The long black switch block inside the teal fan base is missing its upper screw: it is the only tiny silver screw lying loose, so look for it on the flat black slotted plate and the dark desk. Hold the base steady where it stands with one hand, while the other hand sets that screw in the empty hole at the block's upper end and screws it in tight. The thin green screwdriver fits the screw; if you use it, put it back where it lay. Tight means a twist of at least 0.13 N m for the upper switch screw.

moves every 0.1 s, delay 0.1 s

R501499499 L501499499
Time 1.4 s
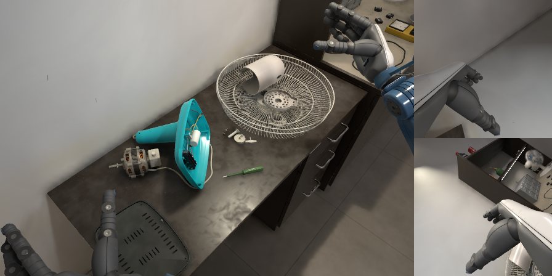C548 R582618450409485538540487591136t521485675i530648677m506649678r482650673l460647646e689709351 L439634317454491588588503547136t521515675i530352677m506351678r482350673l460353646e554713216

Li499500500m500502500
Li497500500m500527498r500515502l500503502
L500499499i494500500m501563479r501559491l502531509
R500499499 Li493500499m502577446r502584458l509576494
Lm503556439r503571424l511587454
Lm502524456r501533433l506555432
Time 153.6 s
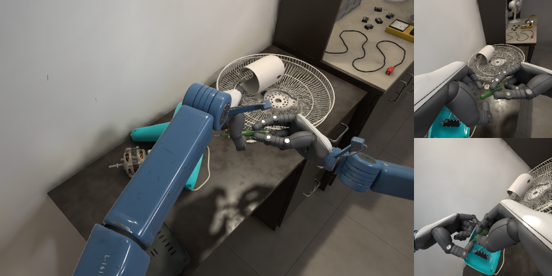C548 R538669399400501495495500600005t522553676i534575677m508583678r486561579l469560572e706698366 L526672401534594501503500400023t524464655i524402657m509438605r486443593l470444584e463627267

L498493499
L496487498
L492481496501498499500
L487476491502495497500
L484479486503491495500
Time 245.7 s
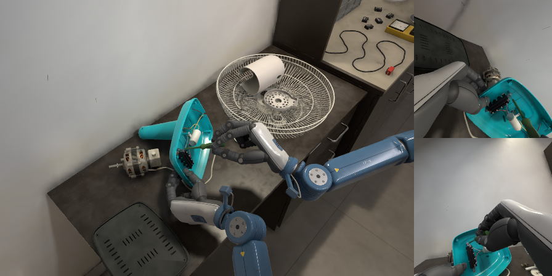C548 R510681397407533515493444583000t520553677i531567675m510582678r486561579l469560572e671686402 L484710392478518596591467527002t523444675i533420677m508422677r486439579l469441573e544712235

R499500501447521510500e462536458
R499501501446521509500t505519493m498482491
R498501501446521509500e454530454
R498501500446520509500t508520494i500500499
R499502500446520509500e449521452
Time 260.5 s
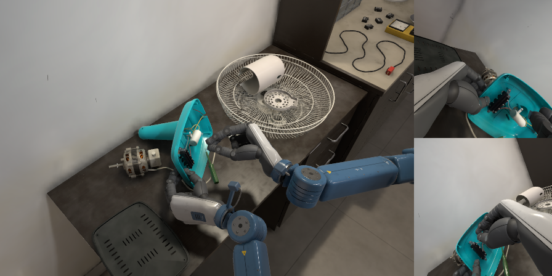C548 R507681397407534516507474596000t521560676i533573678m509574677r486557587l470557578e665693393 L484710392478526594595485526001t523444675i533420677m509424677r486439579l469441573e539710235

R509500502506489492500t500477502i502519503m500523503r500500503l501500502
R512500503508486491500t500465501i502536501m500529501r500500506l501498504
R512500503508486490500t500469500i500526500m500529499r500500506l501498504e525466534
R512500502508486490500t500481499i498516498m500518498r500500503l500500502e523464533 L501499499
R511500502508485490500i498508498m500510499r500500502l500500502e522463531
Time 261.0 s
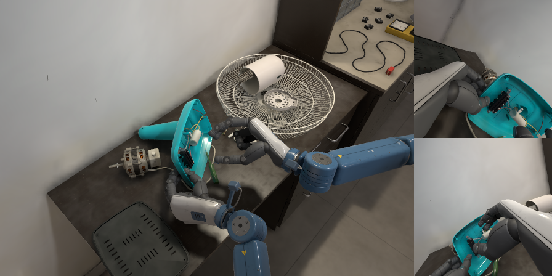C548 R512682398411546503484463592060t521525677i535606679m509606679r486557592l471555582e674683405 L484710392478526594595485526001t523444675i533420677m509424677r486439579l469441573e539710234

R511501502508485490500e520462529
R511500502508485490500l500500502
R511500502508486489500
R511500501508486489500
R510499501508485490500
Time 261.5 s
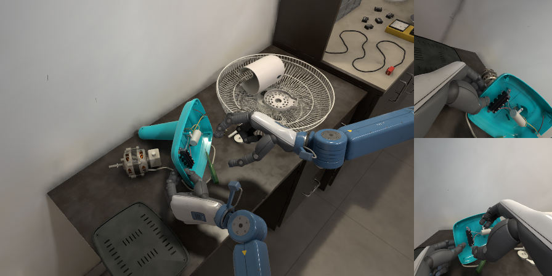C548 R518685398424563488452456576070t521521677i533612678m509612678r486557594l470555584e685660421 L484710392478526594595485526001t523444675i533420677m509424677r486439579l469441573e539711234

R509500502508485490500
R507501502508486490500
R506501501508486490500
R504502501508486489500
R502503501508486489500e489460519
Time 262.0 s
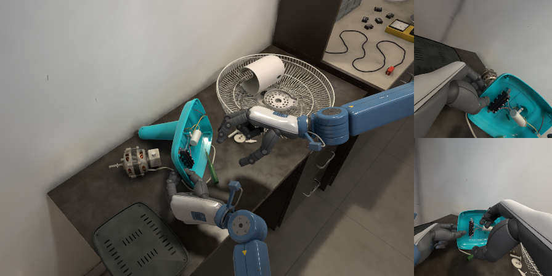C548 R522687399438577482429456555070t521521677i533612678m509612678r486557594l470555584e687646429 L484710392478526594595485526001t523444675i533420677m509424677r486439579l469441573e539711235

R500503501508485490500
R499503502508485490500
R498504502507486489500
R496504501508486489500e476469513
R495505501508486489500
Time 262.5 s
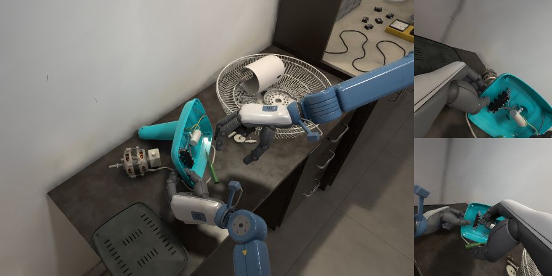C548 R523691400459589481411465528070t521521677i533612678m509612678r486557594l470555584e680626437 L484710392478526594595485526001t523444675i533420677m509424677r486439579l469441573e539710234

R495506500508486490500
R494505500508487490500
R495506500508487489500
R495505500508486489500
R495506500508486490500
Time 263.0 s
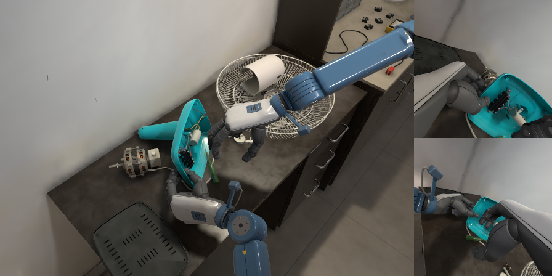C548 R521697401482598488402482497070t521521677i533612678m509612678r486557594l470555584e660604442 L484710392478526594595485526001t523444675i533420677m509424677r486439579l469441573e539711234

R494507499509487490500
R493509499509487490500
R489518499507489491500
R486528499505492494500e458499495
R490523498503496497500
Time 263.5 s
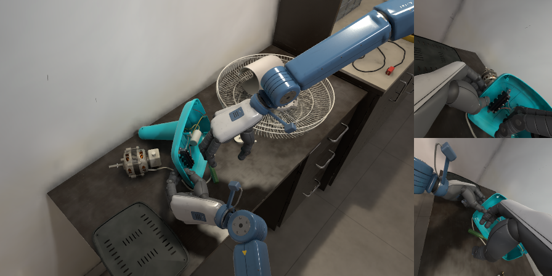C548 R518704402498600498403498475070t521521677i533612678m509612678r486557594l470555584e644593442 L484710392478526594595485526001t523444675i533420677m509424677r486439579l469441573e539711235

R496508498501499499500 Lt496483494m499509496
hold
hold
R501498499
hold
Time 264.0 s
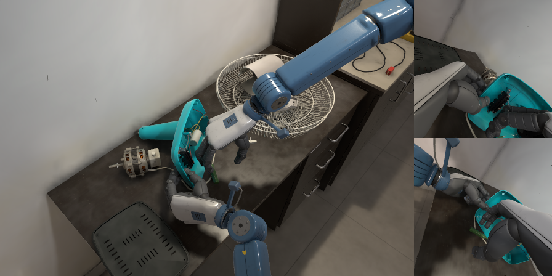C548 R516708402500600500404500473070t521521677i533612678m509612678r486557594l470555585e637594440 L484710392478526594595485526001t523444675i533420677m509424677r486439579l469441573e539710234

hold
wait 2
R499513494
R498526491
R499528492
R500518497
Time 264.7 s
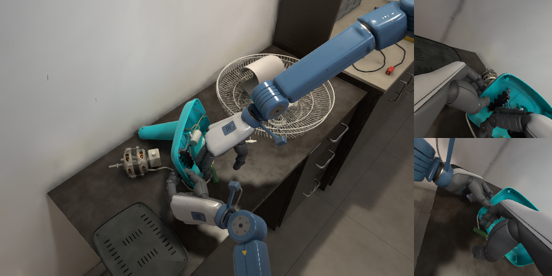C548 R516716400501600500404500473070t521521677i533612678m509612678r486557594l470555585e635598440 L484710392478526594595485526001t523444675i533420677m509424677r486439579l469441573e539711234

R501510498
R501505499
hold
R500500499
hold
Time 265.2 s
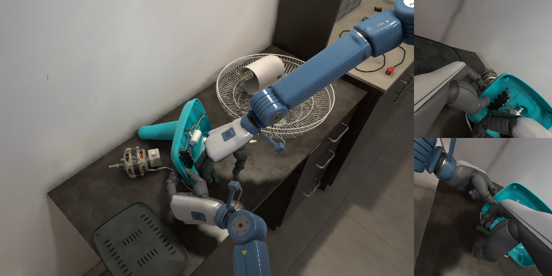C548 R516720400500600500404500473070t521521677i533612678m509612678r486557594l470555585e634602440 L484710392478526594595485526001t523444675i533420677m509424677r486439579l469441573e539710234

hold
R503500499500495500500t500503500i500499500m500498500
R505501501500490500500t500506500i500495500m500495500e491490498 Le498500501
R504500503501489500500t500509500i500492500m500491500e494495499
R504499503501489500500t500511500i500490500m500490500e501507500
R505499503500489500500t500511500i500489500m500489500e507516501
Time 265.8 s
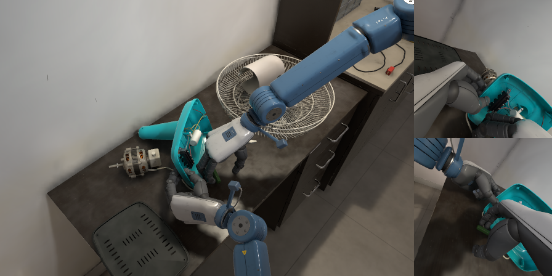C548 R517721401500600501408500461057t521527677i533606678m509606678r486557594l470555585e633600440 L484710392478526594595485526001t523444675i533420677m509424677r486439579l469441573e539710234

R505499503499489500500t500502499i500499500m500498499e508520501
R504499503500489500500t501509498i500496499m500494498r500501497l500501498
R504499502500489499500t500501500i500499500m500498500r499500500l500500501
R504499503500489499500t500502501i500497501m500497501r500500501l500500501
R504500503500488500500i500498501m500499501
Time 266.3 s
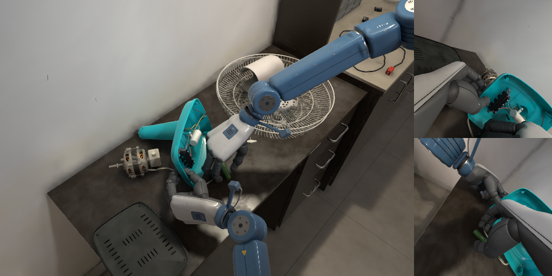C548 R519721403500600500418500442039t522537676i533598677m509597677r486557593l470556584e637609440 L484710392478526594595485526001t523444675i533420677m509424677r486439579l469441573e539711235

R504499503500489500500t500507499i500497500m500497499r500500499l500500499
R503499503500489500500t500501500i500498500m500499500r500500499l501500500
R503499503500489500500t500499500r499500500
R503499503500490499500r500500501e493508497
R502499502500494499500
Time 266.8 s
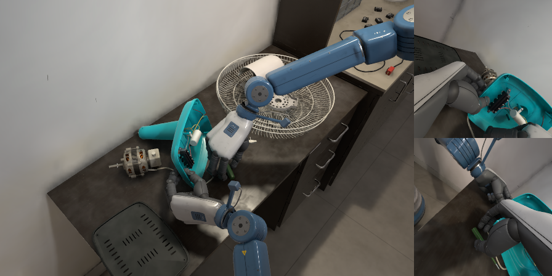C548 R521721405499600500433499426037t521538677i533596678m509596678r486557594l470556585e638615439 L484710392478526594595485526001t523444675i533420677m509424677r486439579l469441573e539711234

hold
hold
hold
hold
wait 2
R500499499500506500500
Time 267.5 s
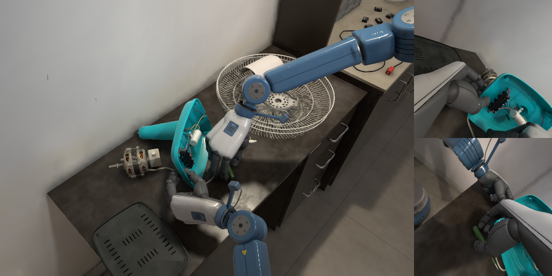C548 R521721406500600500435500424038t521537677i533596678m509596678r486557594l470555585e637615439 L484710392478526594595485526001t523444675i533420677m509424677r486439579l469441573e539710234

R501499499500513500500
R501499500500515501500e504490502
R501498500501515501500
R501498500501516500500
R501499499500516500500
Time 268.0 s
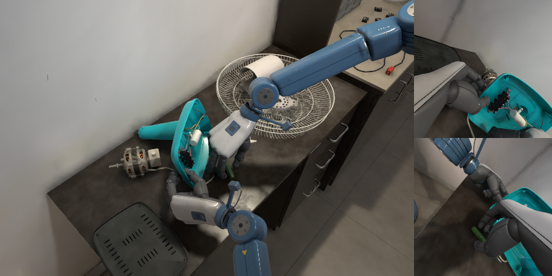C548 R521721406500600500419500441038t521537677i533596678m509596678r486557594l470555585e640610440 L484710392478526594595485526001t523444675i533420677m509424677r486439579l469441573e539710234

R501500499500515500500
R501500499501515500500e494486500
R501499499501515500500e498494500
R501500499500514501500e503504500
R501501499500509501500e505510500 Le498500501
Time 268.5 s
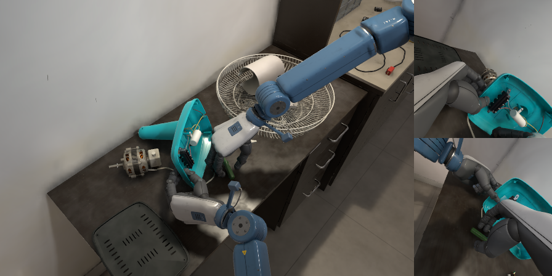C548 R522721406500600500405500469038t521537677i533595678m509596678r486557594l470555585e640602441 L484710392478526594595485526001t523444675i533420677m509424677r486439579l469441573e540710234

R501502498
hold
Re498508499
hold
Rt501500500i501501500
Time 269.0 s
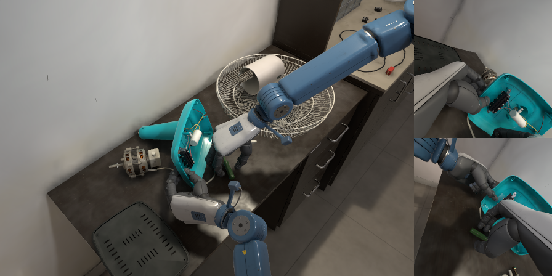C548 R522721406500600500404500472038t521537677i533595678m509596678r486557594l470555585e642604441 L484710392478526594595485526001t523444675i533420677m509424677r486439579l469441573e539710234

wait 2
Ri500501500
Rt501500500
Rt501501500i500499500m500498500
R502500496t501505500i500495500m500495500
R503498494
Ri500495500m500495500
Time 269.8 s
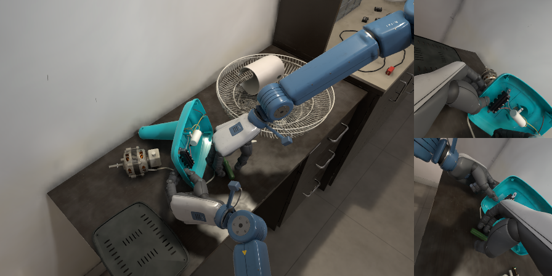C548 R522721405500600500404500471030t521540676i534592678m509592678r486557594l470555585e642605441 L484710392478526594595485526001t523444675i533420677m509424677r486439579l469441573e540710234

R501499497t500504500i500495500m500495500
Ri500495500m500495500
Rt500503500i500495500m500495500
Rt500504500i500495500m500495500
Rt500504500i500495500m500495500
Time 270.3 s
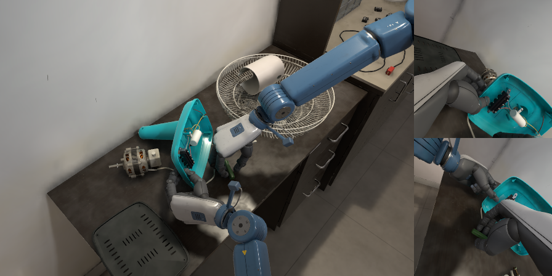C548 R522721405500600500404500471020t522544677i534585678m509585678r486557594l470555585e643605441 L484710392478526594595485526001t523444675i533420677m509424677r486439579l469441573e539710234

Rt500504500i500494500m500495500
Rt500504500i500494500m500495500
Rt499500500i500497500m500498500
Rt500507498i499497498m500497498r500500498l500500499
R500500499m500498498r500500497l500500497
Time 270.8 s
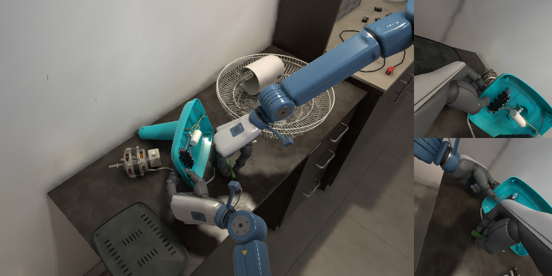C548 R522721405500600500404500471013t521546677i534579679m509580679r486557594l470555585e643605441 L484710392478526594595485526001t523444675i533420677m509424677r486439579l469441573e540710234

Rt501510498i499496499m500496499r500501496
Rm500496499l500501497
R500498498t501508498
R500496498r500500499
R500493499
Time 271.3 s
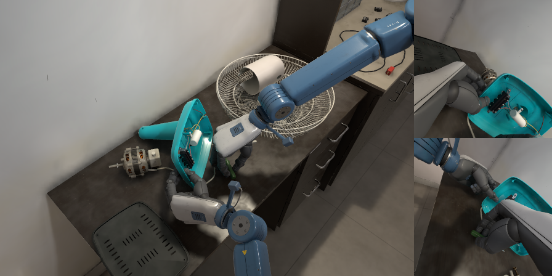C548 R522721405500600500404500471009t522549677i534579678m509579678r486558590l470556581e643605441 L484710392478526594595485526001t523444675i533420677m509424677r486439579l469441573e540710234

R501489499
R501485498t500505499
R500482498
R500482498t499502500i500498500m500498500r500500499l501500499e499490500 Le498500501
R500485498t499496502i500500501m500501501r500499504l501499504e497491500
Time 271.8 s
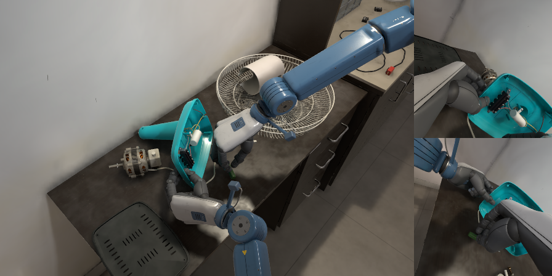C548 R522713405500600500404500471000t522556675i533575677m509576677r486558589l470556581e645601442 L484710392478526594595485526001t523444675i533420677m509424677r486439579l469441573e539710234

R500491498t499499502i500498501m500498501
Rt500501501m500498501
Rt500505500l500500501 Li498512496m499508496
Rt500505500
Rt501510497i499495498m500495498r500501499l500500499
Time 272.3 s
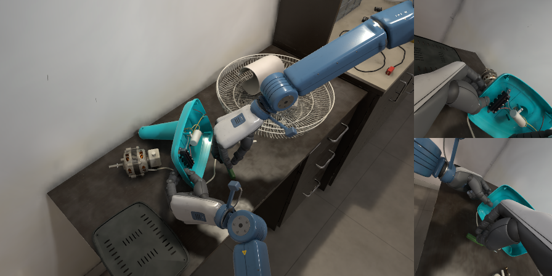C548 R522711405500600500404500471000t522557677i533574679m509574678r486557593l470555585e645599442 L484710392478526594595485526001t523444675i533420677m509424677r486439579l469441573e539711234

Rt502521492i498489495m499489495r500500496l500500496
Rt501516494i498494497m499494497r500500497l501500497 L500499499500500500500
Rt500497501i502514504m498487486
Rt501475505i497543506m498480462r500500501
Rt499440503i494559502m501486441r500500502l500500501
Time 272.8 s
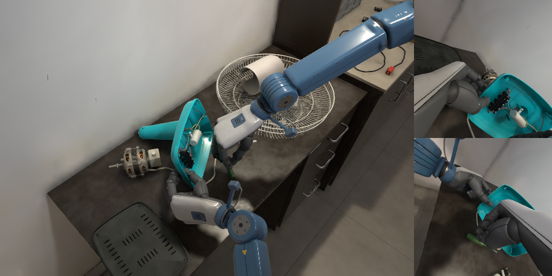C548 R522711405500600500404500471000t523554677i534588682m507560662r486557590l470555582e645599442 L484710392478527594595485527001t523444675i533420677m509424677r486439579l469441573e539711235

Rt496436499i490554496m502499447r500500503l500500502
Rt500457497i493532495l500500502
Rt501479497i493519495l500500502
Rt501488497i496509497m500503495
Rm500503496
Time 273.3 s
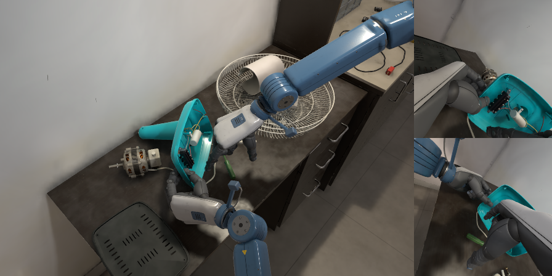C548 R522711405500600500404500471093t521489677i522647677m509560609r486557593l470555584e645599442 L484710392478527594595485527001t523444675i533420677m509424677r486439579l469441573e539711235

hold
Rt500505501i500492502
Rt500510502i500488502
Rt500512501i500487501
Rt500511500i500489500
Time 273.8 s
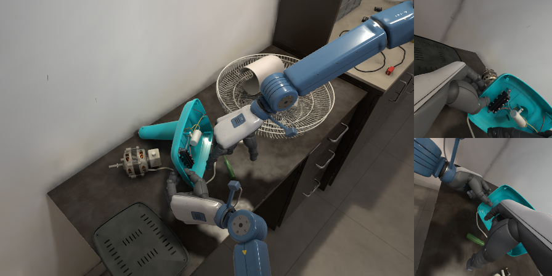C548 R522711405500600500404500471087t521492677i522638678m509562606r486557593l470555584e645599442 L484710392478527594595485527001t523444675i533420677m509424677r486439579l469441573e539711235

Rt500510500i500490500
Rt500510500i500490500
Rt500511500i500489500
Rt500511500i500489500
Rt500511500i500489499
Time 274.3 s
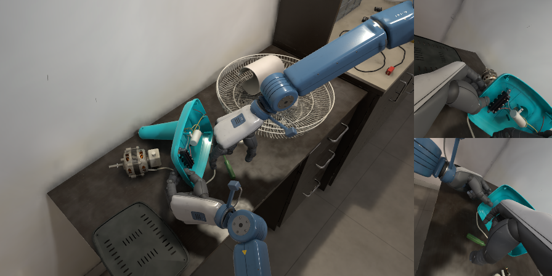C548 R522711405500600500404500471059t521511677i522619678m509562606r486557593l470555584e645599442 L484710392478527594595485527001t523444675i533420677m509424677r486439579l469441573e539711235

Rt500510499i499489492
Rt500509495i500490486
Rt500509489i501491482
Rt501509483i502491486
Rt500504490i502491493
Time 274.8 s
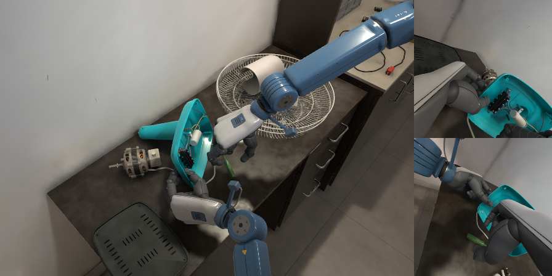C548 R522711405500600500404500471036t522525669i522603661m509562606r486557593l470555584e645599442 L484710392478527594595485527001t523444675i533420677m509424677r486439579l469441573e539711235

Rt501503492i502491498
Rt501505494i500497500
Rt502509494i501497500
Rt502510497i500498500
Rt500501501i501495498m500500499l500500499
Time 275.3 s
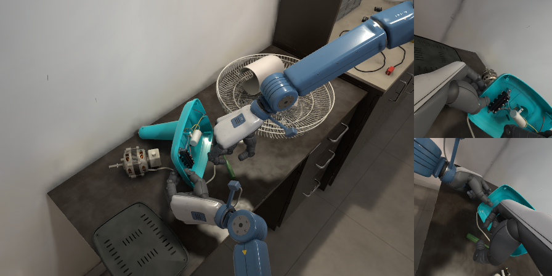C548 R522711405500600500404500471020t524537655i525594657m509562606r486557593l470555584e645599442 L484710392478527594595485527001t523444675i533420677m509424677r486439579l469441573e539711235

Rt500496500i500499500m499500500l501500500
Rt500498499m499500500
Rt500504499m500500501l500500501
Rt500505498i500498499m501500500 Li498513495m500507497
Rt501510497i501492497m501500496r499501497l500501497
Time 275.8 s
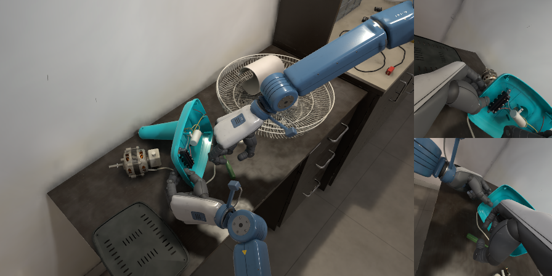C548 R522711405500600500404500471019t524537655i525592657m509562606r486557593l470555585e645599442 L484710392478527594595485527001t523444675i533420677m509424677r486439579l469441573e539711235

Rt500501500i499500500m500501500r499500500l501500500
Rt500501501i499503501m500500501r500500501
Rl500499502
hold
hold
R500501501500499500500
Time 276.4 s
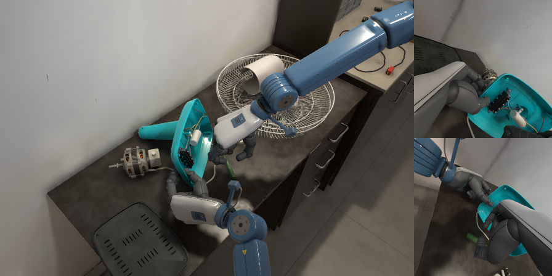C548 R522711405500600500404500471015t524541655i524593657m509562605r486557594l470555585e645599442 L484710392478527594595485527001t523444675i534420677m509424677r486439579l469441573e539711235

R500504505500498500500
R499509507500498500500
R499513506
R500516502
R501518500e493509499
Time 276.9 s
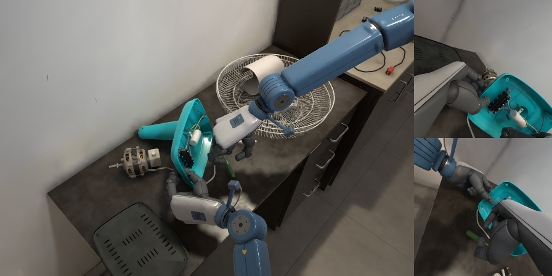C548 R522716408500600500405500469015t524541655i524593657m509562605r486557594l470555585e644603442 L484710392478527594595485527001t523444675i534420677m509424677r486439579l469441573e539711235

R501514499
R500506499
hold
hold
R500499499
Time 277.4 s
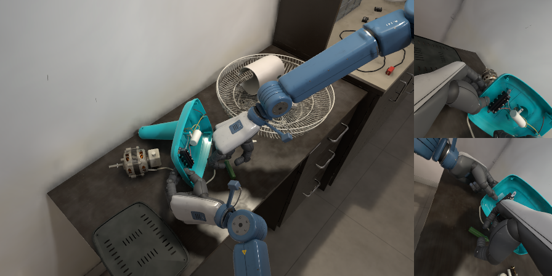C548 R522721408500600500405500469015t524541655i524593657m509562605r486557594l470555585e642604441 L484710392478527594595485527001t523444675i534420677m509424677r486439579l469441573e539711235

R500506499
R500513499
R500513499
R500508498
R500504498
